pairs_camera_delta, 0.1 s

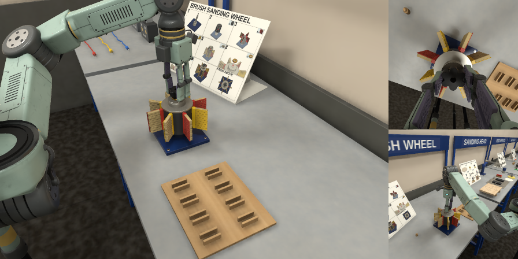R -50 -111 790, 2 80 60, 76 37 -53, 40. Base. Camera 1396, -2 -80 -60

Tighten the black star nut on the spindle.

position x=+0 y=+1 z=-1 rotation rx=+0.7 ry=+22.8 rz=+17.0 grip=-16 | base forward=+0 left=+0 turn_left=+0.0
